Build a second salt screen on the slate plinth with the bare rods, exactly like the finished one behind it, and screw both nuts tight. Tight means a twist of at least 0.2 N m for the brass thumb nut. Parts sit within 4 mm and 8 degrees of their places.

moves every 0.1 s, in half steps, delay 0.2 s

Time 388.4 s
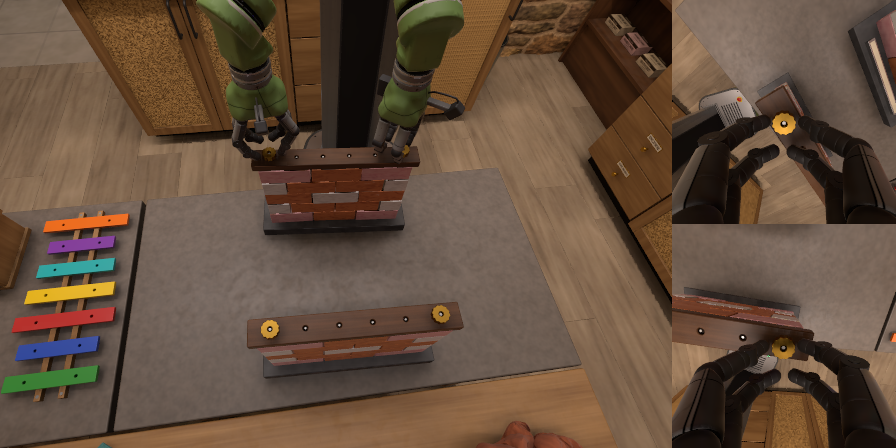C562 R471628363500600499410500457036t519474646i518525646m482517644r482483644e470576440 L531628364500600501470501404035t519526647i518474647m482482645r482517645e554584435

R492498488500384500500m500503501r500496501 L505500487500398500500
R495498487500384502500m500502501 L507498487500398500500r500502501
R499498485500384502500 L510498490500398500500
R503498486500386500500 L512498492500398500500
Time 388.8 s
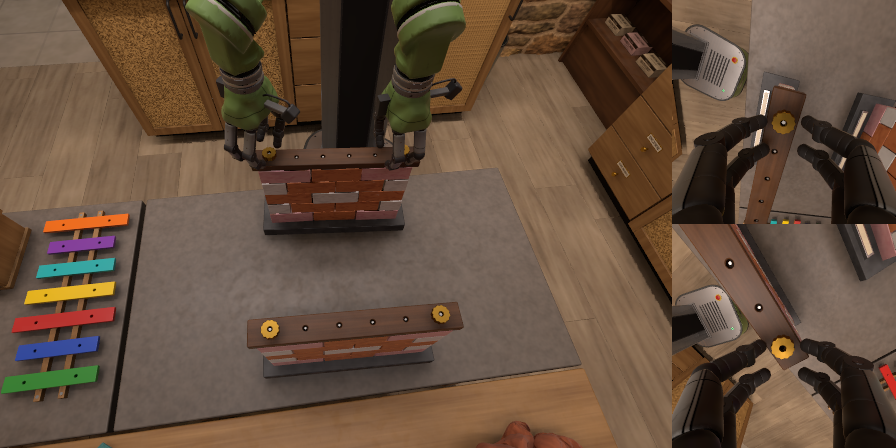C562 R469628361501600500474500403036t519474646i518526647m482525646r482475646e469578437 L531628360500600500545500411037t519526646i518474647m482475646r482525646e554579433

R507498489500384500500 L512498494498396500500
R508496490500384500500 L513498497498396500500
R512498490500384500500 L514498501500396500500
R514498493500384500500 L516498502500398500500
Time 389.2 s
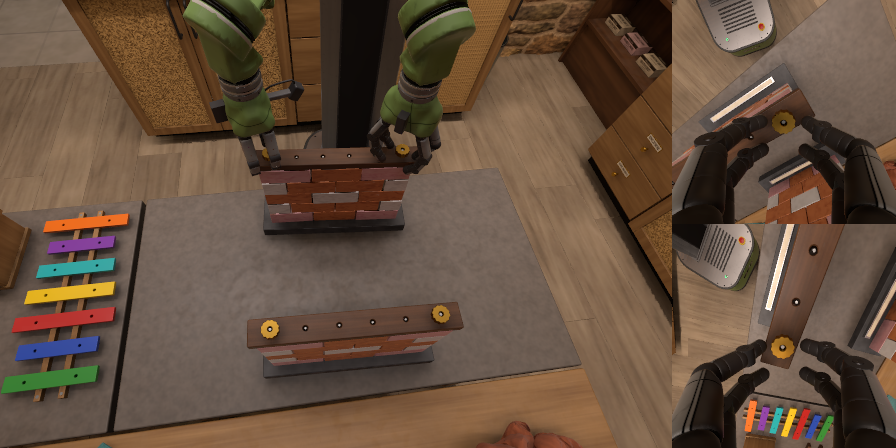C562 R469628357500600500557500418036t519474646i518526647m482526647r482474646e470580433 L534628358500600500595500467037t519526646i518474647m482475646r482526647e555575433

R517498498500384500500 L515498505500398500500
R518498500498384500500 L514498509500398500500
R518498504498384500500 L514496511500398500500
R515498507500386502500 L511498515500396500500
